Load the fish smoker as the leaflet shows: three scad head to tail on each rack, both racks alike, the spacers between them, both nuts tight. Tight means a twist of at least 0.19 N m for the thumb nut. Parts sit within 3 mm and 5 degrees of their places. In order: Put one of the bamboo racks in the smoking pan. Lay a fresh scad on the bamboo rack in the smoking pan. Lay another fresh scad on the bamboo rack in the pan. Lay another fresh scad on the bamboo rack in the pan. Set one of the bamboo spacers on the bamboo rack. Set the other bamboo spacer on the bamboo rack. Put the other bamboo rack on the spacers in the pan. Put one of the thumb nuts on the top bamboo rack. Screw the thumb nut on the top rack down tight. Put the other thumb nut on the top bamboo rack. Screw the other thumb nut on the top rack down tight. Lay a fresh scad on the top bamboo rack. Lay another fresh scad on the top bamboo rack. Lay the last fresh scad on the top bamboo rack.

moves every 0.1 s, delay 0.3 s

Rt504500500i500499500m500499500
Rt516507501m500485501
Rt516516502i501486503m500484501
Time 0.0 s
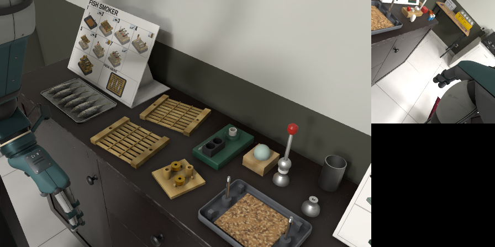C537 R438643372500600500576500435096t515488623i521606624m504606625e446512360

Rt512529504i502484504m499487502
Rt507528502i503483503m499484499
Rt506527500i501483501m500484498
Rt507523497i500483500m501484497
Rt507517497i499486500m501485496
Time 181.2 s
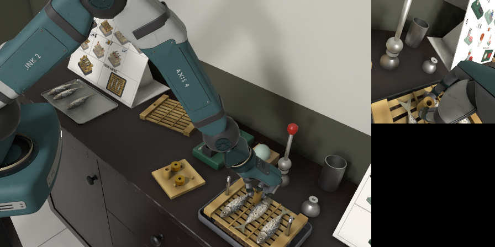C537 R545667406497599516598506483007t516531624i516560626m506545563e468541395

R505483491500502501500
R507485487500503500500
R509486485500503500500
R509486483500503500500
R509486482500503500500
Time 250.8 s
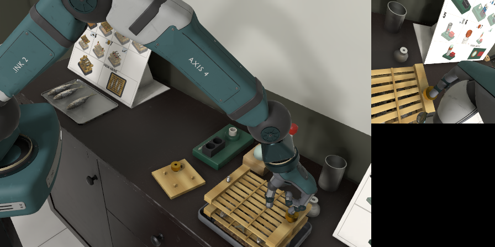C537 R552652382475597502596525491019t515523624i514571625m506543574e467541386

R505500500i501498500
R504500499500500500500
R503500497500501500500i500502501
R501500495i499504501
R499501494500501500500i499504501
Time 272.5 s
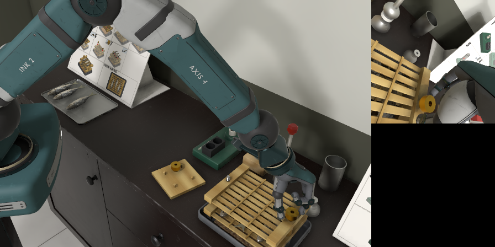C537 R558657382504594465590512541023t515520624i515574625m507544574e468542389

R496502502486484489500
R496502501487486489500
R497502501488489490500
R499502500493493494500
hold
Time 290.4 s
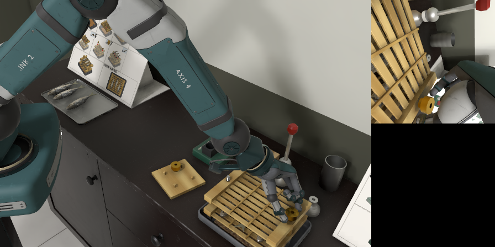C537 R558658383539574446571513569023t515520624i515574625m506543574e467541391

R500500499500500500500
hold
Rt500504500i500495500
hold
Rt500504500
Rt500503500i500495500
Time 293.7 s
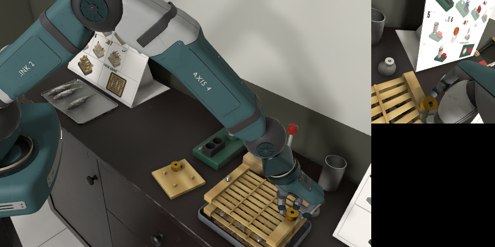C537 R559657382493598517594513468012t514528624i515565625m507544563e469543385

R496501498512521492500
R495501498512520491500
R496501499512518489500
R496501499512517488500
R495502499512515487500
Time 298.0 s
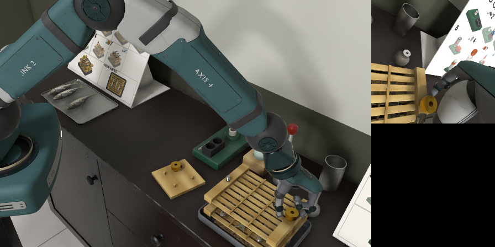C537 R558657382490598481597513518023t515520624i515574625m507543574e469543388

R497501503486480493500
R496502502486481492500
R496502502487483491500
R497501502487485490500
R497501501487486489500
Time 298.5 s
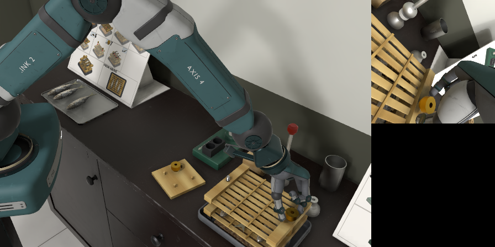C537 R558657383514589456583513554023t515520624i515574625m507543574e467541390

R497502500488488489500
R498502500491492491500
hold
hold
R500500500500500500500
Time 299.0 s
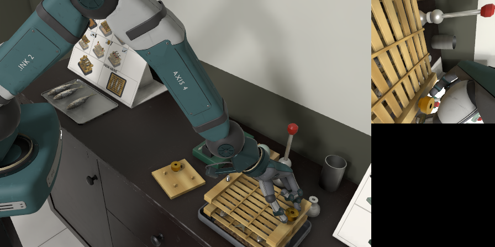C537 R557658383543571444570513571023t515520624i515574625m507543574e467541391

hold
Rt500504500i500495500
hold
Rt500504500i500495500
Rt500503500i500495500
Rt500503500i500495500
Rt500503500
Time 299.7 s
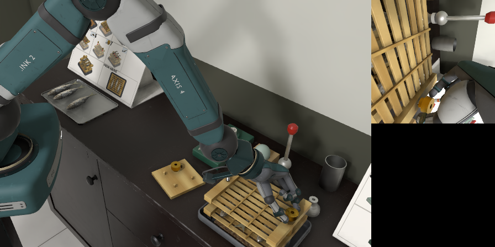C537 R557658383546569444569513572018t516523624i515570626m507543574e467541391

Rt500503500i500499500
Rt499502500i500496499
Rt500507498i501490497m500500498
Rt501513496i502484495m500500497
R500500499502502502500t501514496i502484495m500500497
R501499499507506507500t501514496m500500497
R502498499510510510500i503484495m500500497
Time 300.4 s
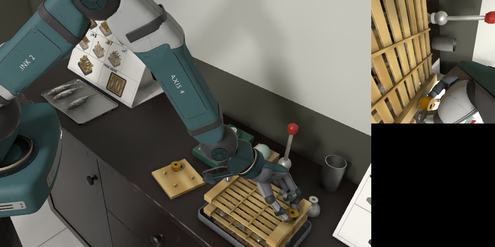C537 R557658383546569444569513572013t516527624i515565625m507543573e467541391

R503498499512512510500m500500497
R503498498512514510500m500500497
R503498498513515510500
R503499498513517509500m500500497
R503499498513518507500
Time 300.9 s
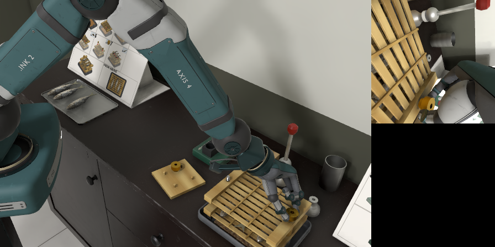C537 R558658383526583450577513562012t515527624i516564625m507543568e467541390

R502499497513519506500
R502499497513520505500t502515496i501486496m500501498
R501499496513521505500
R501499496513522504500
R501499496513523502500
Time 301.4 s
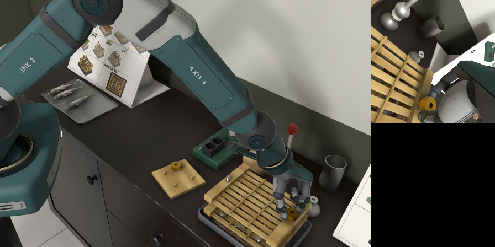C537 R558657383499595469593513536012t515527624i516564625m507543565e469543388

R500499497513523501500
R499500497513524500500
R499500496513524499500
R498500496512524497500
R498500497512523496500
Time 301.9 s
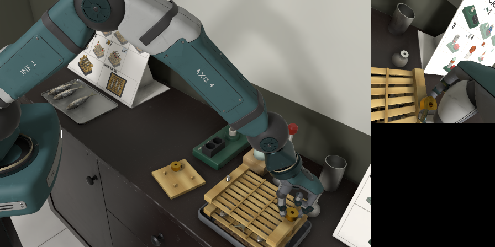C537 R559657382487599497599513496012t515528624i515565625m507544563e470544386

R497500497513523496500
R497501497513523495500
R496501497513522493500
R496501498512521492500
R495501498512519491500
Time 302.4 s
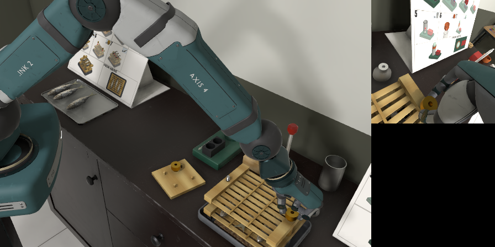C537 R559657382498597525589513456012t515528624i515565625m507544563e468542385

R495501499512518489500
R495502499512517488500
R495502499512515487500
R496503500511513487500
R496503500511512487500
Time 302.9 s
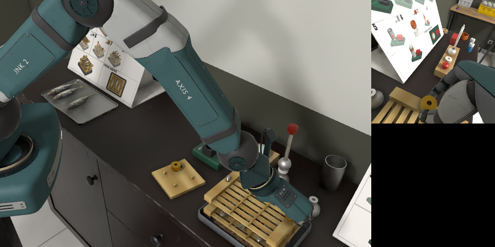C537 R558657381528586543569513429012t515528624i515565625m507544563e467541384

R496503500510510486500
R496503500509508486500
R497502500507506489500
hold
hold
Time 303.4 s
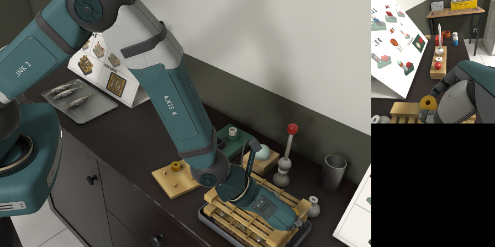C537 R558658381558565549555513417012t515528624i515565625m507544563e470544384

hold
Rt501507499i501492498
Rt499500500i500499500
Rt500498500i500502500
R499501501t500496500i500504500
Rt500493500i500508500m500500502
Rt500495500i500508499m500500506
Ri500505500
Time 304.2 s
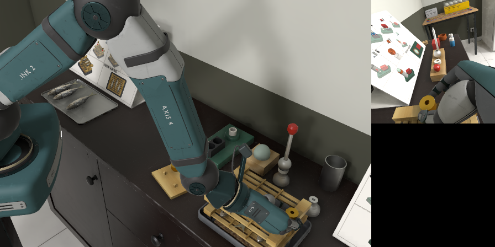C537 R557658381564559549552513416015t515526624i515567626m507544563e471546383

R500499500i500501500m499500506
R501498500498498503500m499500505
R502498500494495509500m500499505
R502497501491492513500i500499500
R502497501490490515500m500500502
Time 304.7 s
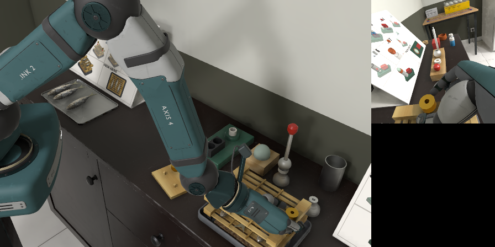C537 R557658381564559549553513416023t515521624i515574625m506544570e470545383

R503497500488487515500
R503498500488485515500
R504497501488484514500
R504497502487482513500
R504498502487480512500
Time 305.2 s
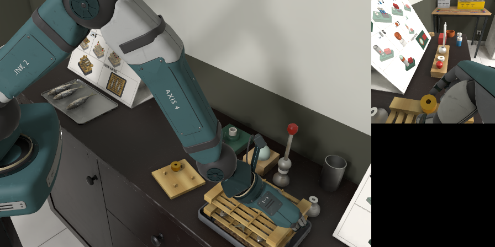C537 R558658381537581545565513425023t515521624i515574625m506543574e467541384

R504499502487478510500
R504499502486477508500
R503499502487476507500
R502499503487476506500
R501500503487475504500
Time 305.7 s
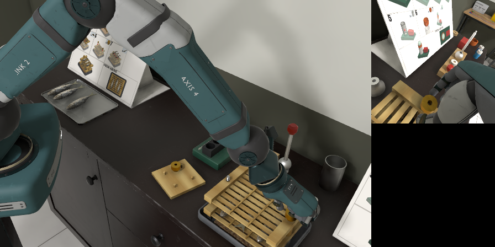C537 R558657382503595530586513450023t515521624i515574625m506543574e468542385

R501500503486475503500
R500500503486474502500
R500500504486475500500
R500500504487475499500
R499500504486475498500
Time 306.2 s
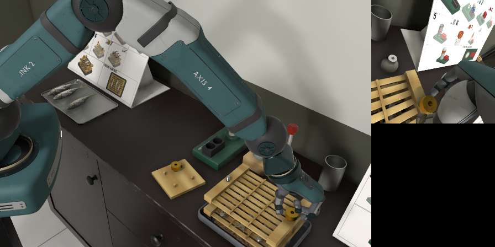C537 R558657382487599500599513491023t515521624i515574625m506543574e470544386

R498501503486476497500
R498501503486477496500
R498501503486478494500
R497501502486480493500
R496501502486482492500
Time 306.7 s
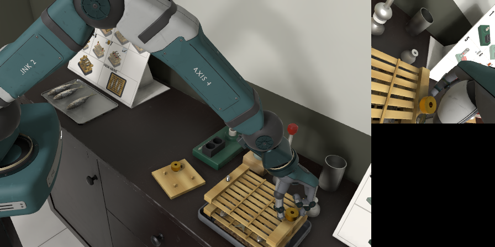C537 R558657382498595470593513534023t515521624i515574625m506543574e469543389

R496502502486483491500
R497502502487484490500
R498502501487487489500
R497502501488488489500
R497501500491492491500
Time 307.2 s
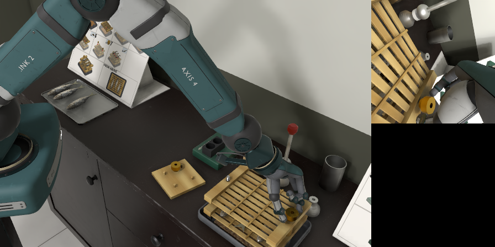C537 R558658383527582450577513562023t515521624i515574625m506543574e467541390

R499500500
R500500500499499499500
hold
hold
Rt500504500i500495500
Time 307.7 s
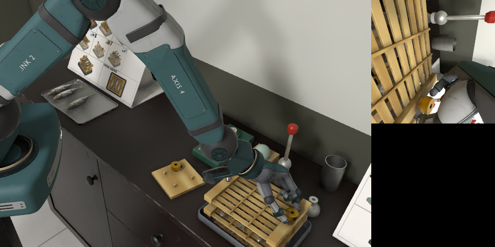C537 R558658383546569444569513572023t515521624i515574625m506543574e468541391

hold
Ri500495500
Rt500503501i500494500
Rt500503501
Rt500504500
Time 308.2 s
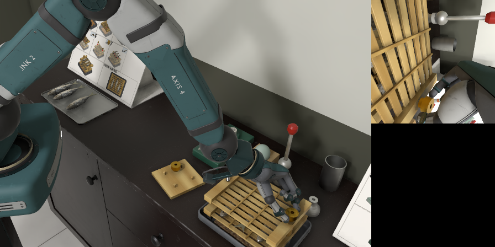C537 R558658383546569444569513572017t515524624i515569625m506543574e468541391

Rt500503499i500497499
Rt500508498i501491498m500500498
Rt501513496i502485495m500500497
Rt501515496i502484495m500500497
R501500499503502503500t501516496i503484495m500500497
R501499499507506507500m500500497
R501498499510510509500m500500497
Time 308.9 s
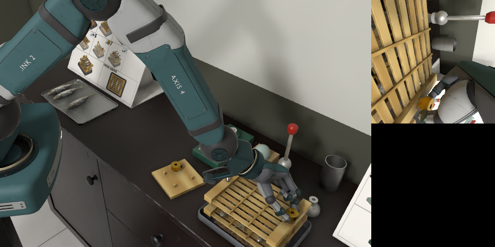C537 R558658383546569444569513572012t515527624i515564625m506544572e468541391

R502498499512512510500m500500497
R502499499512513510500
R502499499513515510500m500500497
R502499499513517509500
R502499498513518508500t503514496i502485496m500500497
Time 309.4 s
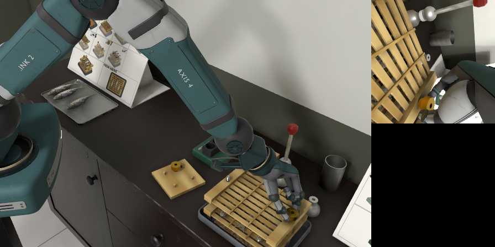C537 R558658383524584451579512560012t515527624i516564625m506544568e467541390

R502499498513519507500
R502499497513520505500i501486496m500501498
R501500497513521504500t504513497i501487496
R501500497513523503500t504512497i501488496m500501499
R500499496513523502500t504510498i502489497
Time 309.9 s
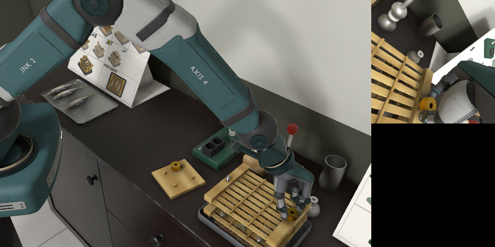C537 R558657383497596471594513533012t514527624i516564625m506544564e469543389

R500500496513523501500i501490498
R499500496513524500500i502489497
R499500496513524499500t502510498
R499501497513524498500t502508498i502489497
R498501497513524497500t501507498i501491497
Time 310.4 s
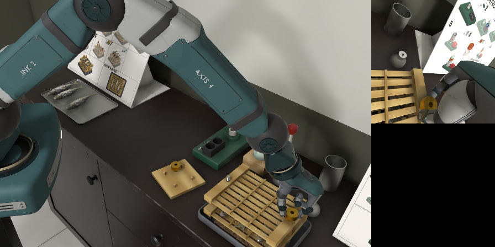C537 R558657382487599500599513492012t516528624i515566626m506545563e470544386

R497500497512523495500i501491498
R497500497512522494500t501508498i501489497
R497501497513522493500t502512497i502485496
R496501498513521491500t502513496i502483495
R496501498512520490500
